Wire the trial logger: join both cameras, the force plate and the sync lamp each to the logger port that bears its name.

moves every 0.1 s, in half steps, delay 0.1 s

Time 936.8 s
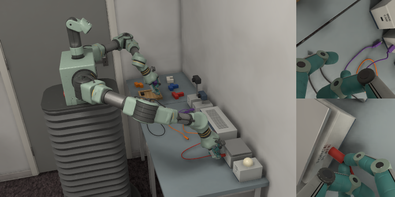C527 R569744564544589507412545485014t500528601i508501645m492502645e486659534 L501721708546588508587453513031t500471603i518490646m481490646e449653767

Rt500500501i508504500m492505500
hold
Rt500500501i508504499m492505499
Rt500500501i508506500m492506500
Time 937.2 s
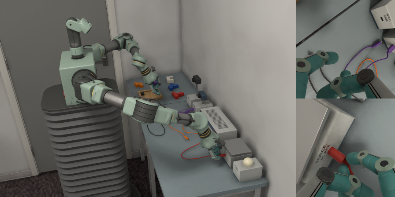C527 R569744564544590507412545485022t500528601i513504644m486505644e486659534 L501721708546588508587453513031t500471603i518490646m481490646e449653767

Ri506505502m495505502
Rt500500498i503504502m498504502
Ri500502502
hold
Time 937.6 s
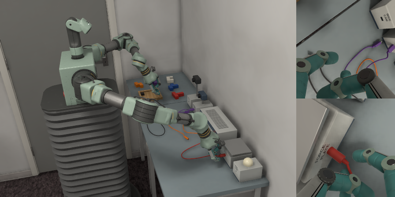C527 R569744564544590507412544485032t500528600i519510646m481511646e486659533 L501721708546588508587453513031t500471603i518490646m481490646e449653767

hold
Rt500500501
hold
Rt500500502
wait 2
R488482502
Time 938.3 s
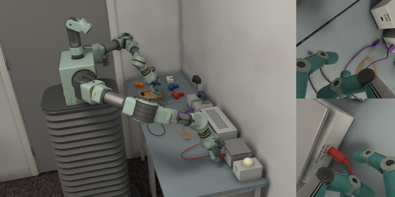C527 R569744564544590507412545485031t500528602i518510646m481511646e486659534 L501721707546588508587453513031t500471603i518490646m481490646e449653767

R478466505500504500500e496474493
R460448521500512500500
R444442545499524498500
R426450579499542498500
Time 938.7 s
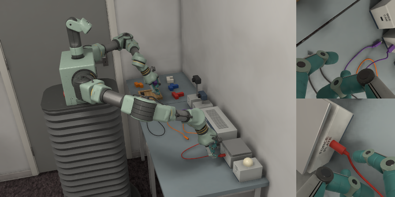C527 R564737567544590504411545491031t500528602i518510646m481511646e484653531 L501721707546588508587453513031t500471603i518490646m481490646e449653767

R418464607500556497500
R420478628500566497500
R427488639500572497500
R430494643500574497500e580496640
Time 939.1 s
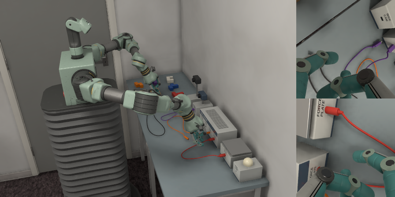C527 R552733583545589491413546517031t500528602i518510646m481511646e487650535 L501721707546588508587453513031t500471603i518490646m481490646e449653767

R430498646499574498500e575498656
R430504643499574498500e566506670
R431514641499572498500
R433530625499566498500
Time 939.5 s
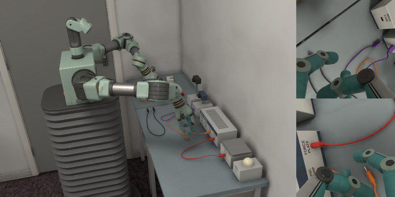C527 R541733608538588472429547552031t500528602i518510646m481511646e500649560 L501721708546588508587453513031t500471603i518490646m481490646e449653767

R442540607500556500500
R457544573500540500500
R474538543500524500500
R487524519
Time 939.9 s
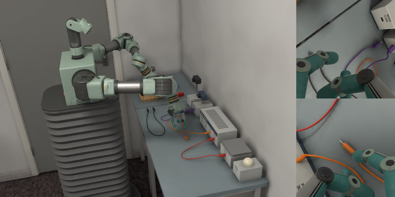C527 R532740625528588461449548571031t500528602i518510646m481511646e505656584 L501721708546588508587453513031t500471603i518490646m481490646e449653767

hold
hold
hold
hold
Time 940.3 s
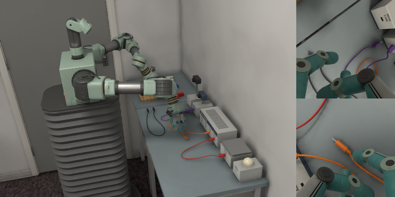C527 R531743626526588461450547573031t500528602i518510646m481511646e505659588 L501721708546588508587453513031t500471603i518490646m481490646e449653767

hold
hold
R499498496
hold
hold
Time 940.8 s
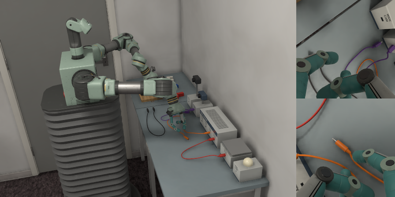C527 R531743626526588461450547573031t500528602i518510646m481511646e505659587 L501721708546588508587453513031t500471603i518490646m481490646e449653767

hold
hold
Ri494497500m507496500
hold
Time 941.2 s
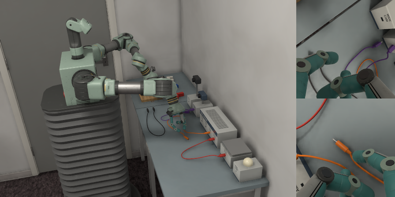C527 R531743626526588461450547573031t500528602i518510646m481511646e505659587 L501721708546588508587453513031t500471603i518490646m481490646e449653767

Rm506497500
hold
hold
hold
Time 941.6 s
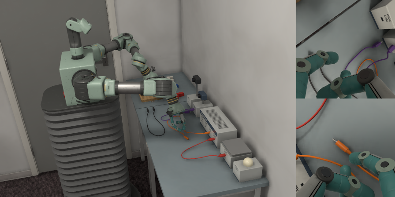C527 R531743626526588461450547573022t500528602i513507646m488507646e505659587 L501721708546588508587453513031t500471603i518490646m481490646e449653767

hold
hold
hold
R503510492502502499500
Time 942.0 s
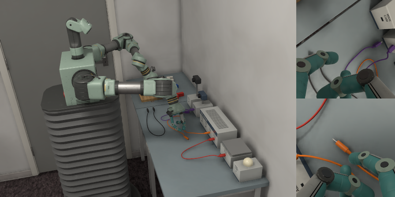C527 R531743626526588461450547573022t500528602i512507646m488507646e505659587 L501721708546588508587453513031t500471603i518490646m481490646e449653767

R507522484t500500499
R512538477503504500500
R512544477
R508538485
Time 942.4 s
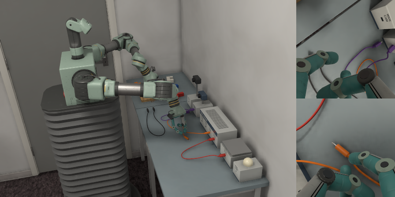C527 R533748623526588461452547574022t500528601i512507646m488507646e504663585 L501721708546588508587453513031t500471603i518490646m481490646e449653767

R503528492500502500500
Rt500500501
hold
Ri499501501m499500501
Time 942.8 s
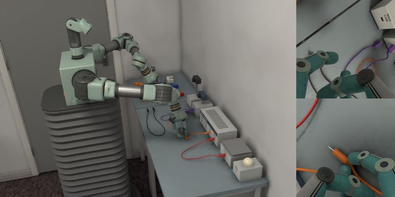C527 R533752623525588461452547575021t500528602i512506646m489506646e504666585 L501721708546588508587453513031t500471603i518490646m481490646e449653767

Ri499502502m499501502
Rt500500499i499503503m499502503
Rt500500498i500504503m498503503
Ri484494491m515493492
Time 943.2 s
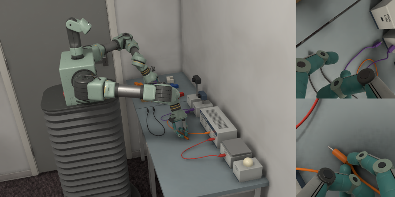C527 R533751623525588461453547575019t500528602i511505647m489506647e504666585 L501721708546588508587453513031t500471603i518490646m481490646e449653767

Ri483493490m516492491
Rt500500501i487494492m514494492
Ri490499496m511499495
Rt500500502i490501496m509502497
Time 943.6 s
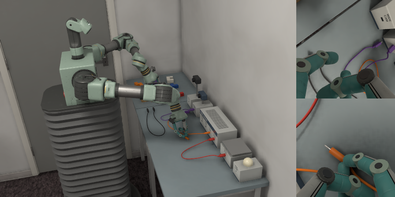C527 R533752622525588461452547575012t500528601i506501644m493501645e504666585 L501721708546588508587453513031t500471603i518490646m481490646e449653767

hold
hold
hold
hold
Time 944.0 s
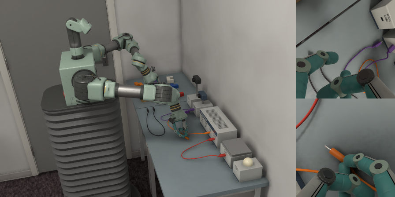C527 R533752622525588461452547575012t500528602i506502645m493502645e504666585 L501721708546588508587453513031t500471603i518490646m481490646e449653767

hold
R499484496500498500500
R501466489500496500500
R508444469500490500500
R516428445500482500500
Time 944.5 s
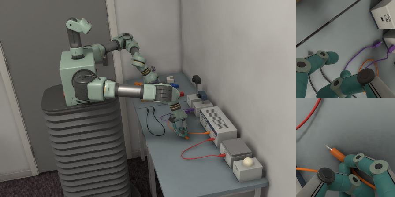C527 R533750622526588461452547574012t500528602i506503645m493503645e504664584 L501721708546588508587453513031t500471603i518490646m481490646e449653767

R525424415500470500500
R533430391501462502500
R537444377501456502500
R539458370501454502500
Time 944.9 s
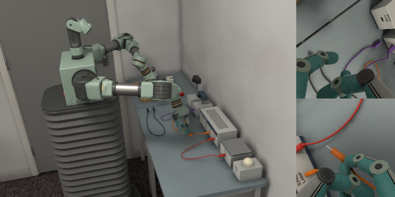C527 R538738610531589466441546566012t500528603i506503645m493503646e503654570 L501721708546588508587453513031t500471603i518490646m481490646e449653767

R542472367501452502500
R542484364501452502500e437490370
R542492362500450500500e433494384
R542496362500450500500
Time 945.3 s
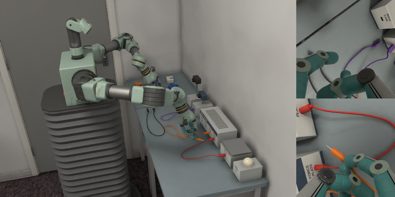C527 R545733588538589476424545547012t500528602i506503645m493503646e493650545 L501721708546588508587453513031t500471603i518490646m481490646e449653767

R544500363500450500500
R544498363500450503500
R545502365500450503500
R542514367500450503500
